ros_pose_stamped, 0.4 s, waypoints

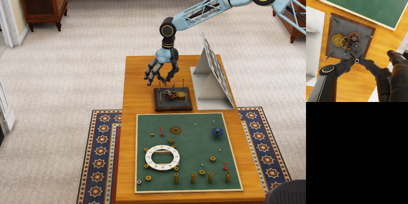R 886 -198 132, 5 6 -100, 88 47 7, 9, tips 0 -18 176, 30 95 176, 0 15 178, -30 95 176. Camera 600 1388 1205, 17 -78 -61, -98 -21 -1
pose: {position: {x: 0.8858, y: -0.1981, z: 0.1320}, orientation: {x: 0.512, y: 0.858, z: 0.039, w: 0.004}}
gripper: {position: 0.0092}
thumb: {thumb_x: 0.0000, thumb_y: -0.0177, thumb_z: 0.1757}
index: {index_x: 0.0303, index_y: 0.0946, index_z: 0.1762}
middle: {middle_x: 0.0000, middle_y: 0.0148, middle_z: 0.1781}
ring: {ring_x: -0.0303, ring_y: 0.0951, ring_z: 0.1758}

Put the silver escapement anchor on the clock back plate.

pose: {position: {x: 0.8857, y: -0.1975, z: 0.1280}, orientation: {x: 0.512, y: 0.858, z: 0.038, w: 0.000}}
gripper: {position: 0.0000}
thumb: {thumb_x: 0.0000, thumb_y: -0.0121, thumb_z: 0.1738}
index: {index_x: 0.0303, index_y: 0.0944, index_z: 0.1762}
middle: {middle_x: 0.0000, middle_y: 0.0062, middle_z: 0.1752}
ring: {ring_x: -0.0303, ring_y: 0.0948, ring_z: 0.1759}
